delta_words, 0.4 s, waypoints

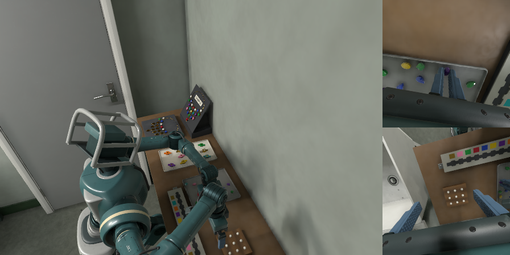R 43 888 504, 0 100 0, -31 0 95, 110. L 40 1100 776, 0 100 -1, -97 0 -25, 11. Base. Camera 1124, -3 63 78, 100 5 0

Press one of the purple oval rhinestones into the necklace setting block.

R right 0 L left 16 up 34 away 31 ccw 4 close 11 B500500500
